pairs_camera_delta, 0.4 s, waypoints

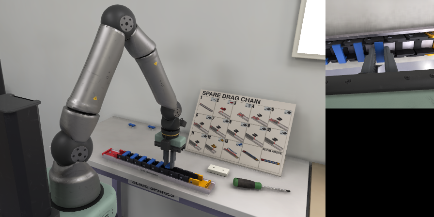R 25 216 1068, -2 95 32, 86 18 -47, 15. Base. Camera 603, 2 -95 -32

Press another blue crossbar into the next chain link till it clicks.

position x=+1 y=+1 z=-1 grip=-15 | base forward=+0 left=+0 turn_left=+0.0
